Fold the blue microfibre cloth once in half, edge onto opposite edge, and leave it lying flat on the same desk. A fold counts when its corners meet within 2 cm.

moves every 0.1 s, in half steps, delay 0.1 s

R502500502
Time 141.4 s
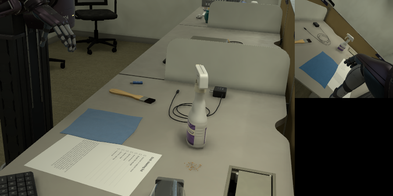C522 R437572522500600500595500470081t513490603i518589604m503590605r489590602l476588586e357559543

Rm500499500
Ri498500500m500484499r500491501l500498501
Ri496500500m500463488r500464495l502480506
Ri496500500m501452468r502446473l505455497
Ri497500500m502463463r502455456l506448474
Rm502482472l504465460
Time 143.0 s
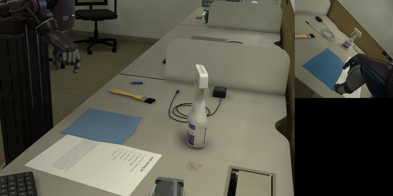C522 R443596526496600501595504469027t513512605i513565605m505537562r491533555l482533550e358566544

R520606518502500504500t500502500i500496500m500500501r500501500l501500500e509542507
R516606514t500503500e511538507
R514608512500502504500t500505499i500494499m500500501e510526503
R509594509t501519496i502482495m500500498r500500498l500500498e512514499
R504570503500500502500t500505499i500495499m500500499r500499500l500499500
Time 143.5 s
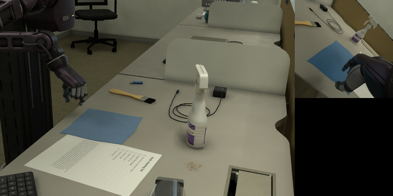C522 R446621530492600503595508469017t513518604i513558605m505536563r491534555l482533550e361573545

R502542502t500496501i499507501
Rm500500501r500500501l500500501
hold
hold
hold
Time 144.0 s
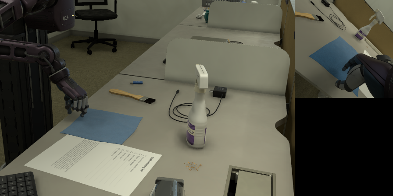C522 R446629530492600503595508469019t513517605i513562605m505536562r492534555l482533550e362574545

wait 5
R502500502
hold
hold
hold
R500502502
R498506502
R498510502500500502500
R498512502
R500512502
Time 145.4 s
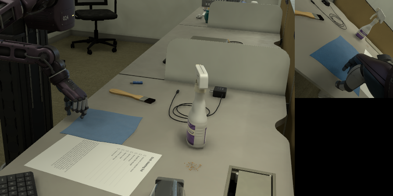C522 R446630530491600503595509469019t513517605i513562605m505536562r492534555l482533550e362575545

R500510502
R502510502
R502512502
R500512502
R500500502
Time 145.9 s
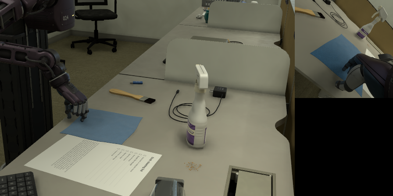C522 R446633530492600503595509469019t513517605i513561605m505536562r492534555l482533550e363575545

Ri500501501
Ri500501501
hold
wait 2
R473504509
R448506516500498498500
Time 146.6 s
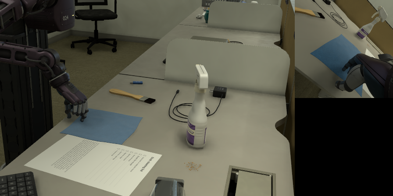C522 R446633530492600503595509469019t513517605i513562606m505536562r492534555l482533550e361576546

R442510519494498487500
R454512516491498473500e430552591
R463514510488500465500e438560602
R473514509488500463500i501497500e453554598
R479514509488500463500i501496499e463532581
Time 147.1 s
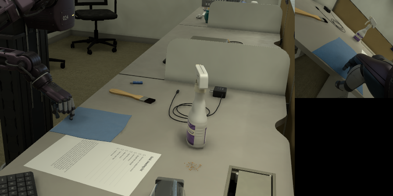C522 R435634533513599496595487470021t513517605i512565606m505536562r492534555l482533550e345587568

R483514506488500463500i501495499e472518566
R486512504488500463500e478514553
R490512503490500463500i500495500e490524554
R492512501488502463500i500496500e509554573
R494512499488502463500
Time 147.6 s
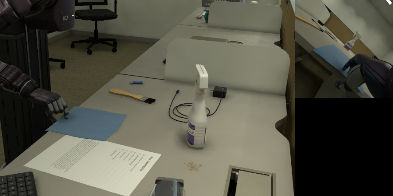C522 R432636534545588487584453474020t513517605i513563605m505536562r492534555l482533550e341594585

R498512500487500461500
R502510502488500463500e566580581
R502508502491500475500i500496500e541542541
Re516514512
hold
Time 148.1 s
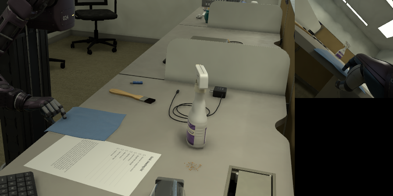C522 R432638534567571479568429479019t513517605i513562605m505536562r492534555l482533550e352610601

hold
R504498500t500505500i501492499
R506494499i500493500
R506494499t500505500
R506498499t500505500i500494500
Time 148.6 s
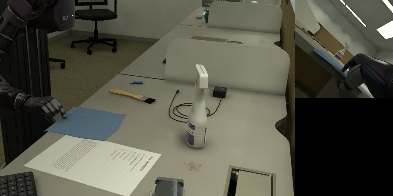C522 R433637534567571479568429479013t513521605i513557606m505536562r492534555l482533550e352609600

R504498500t500504500i501493500
R504496500500498500500t500504500i501492500
R504496500t500504500i501492499
R504496500502498504500t500505500i501490499
R506492499504500514500t500505500i501490499
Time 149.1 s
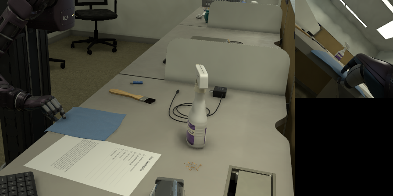C522 R433636534567571480568430479004t513527605i513551606m505536562r492534555l482533550e351609598

R506488499507500523500t500505500i501492499
R508488497510500531500t499505500i500497499
R512488497510500535500t499505500e449384377
R514490498510500531500t500505500e473382376
R517490504509498525500t500507500e497432424
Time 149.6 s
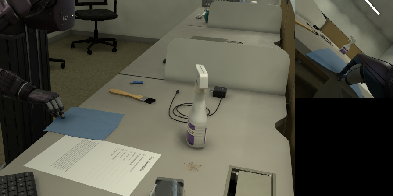C522 R434634533546588486584452475000t512533605i514545606m505536562r492534555l482533550e340586575

R515492504509498525500t500508499e514502480
R512494501508500529500t500507498i501494498
R512496497510502535500t501511497i502487496m500500499r500500499l500500499
R514498496510502537500t501515495i503483494m500500497r500500497l500500498
R516498496511500539500t502517494i503483493l501500498
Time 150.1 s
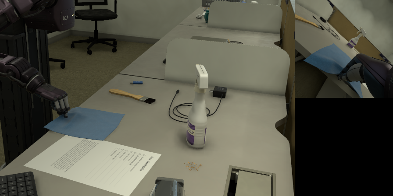C522 R436633533521598494594478472000t512535606i514543606m505537561r492534554l482533549e345588568

R516498496511500539500m500500497l501500498
R516496496510500537500m500500497r500500498l501501498
R516498498510500537500r500500498
R518498498512500537500m500500497r500500498l500500498
R518498498512500537500r500500498l500500498
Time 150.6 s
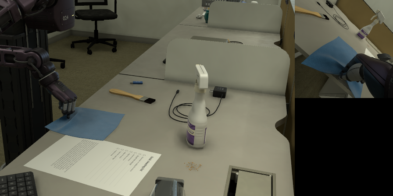C522 R439633532491600503595510472000t512536605i515543606m505537557r492534551l482534546e354583554

R518498498510500537500m500500497r500500498
R518498498510498537500r500500498l500500498
R518498498510498537500m500500498r500501498l500501498
R514498498510500533500m500501498e579438454
R509498495508502529500e560482477
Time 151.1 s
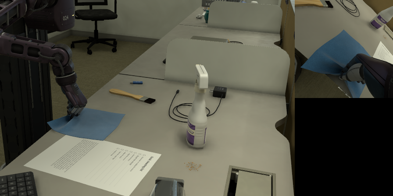C522 R442632531456589513585546475000t512536605i515543606m505537553r492534548l482534543e377565535

R508500497507502527500r500501499e547520492
R510500501509500525500e546528496
R514500502509498523500e549506492
R512500503507498521500r499501499e551484488
R510500499504500520500e549472488
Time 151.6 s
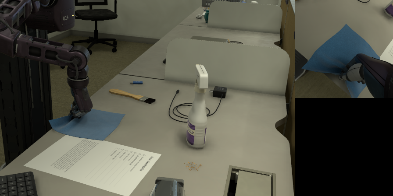C522 R444632531437576519573565479000t512536605i515543606m505538553r492535547l482535543e390566533

R508500499504500518500e549472490
R508498499504500516500e545472493
R504498498e526480495
R500498500500500504500
hold
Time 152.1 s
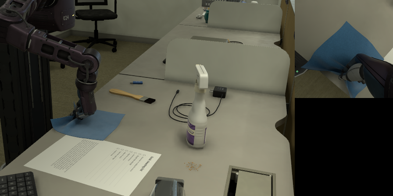C522 R445632530430568521565573480000t512536605i515543606m505538553r491536547l482535543e398561531

hold
R491496505
R479492509500498498500
R471488512
R473488511
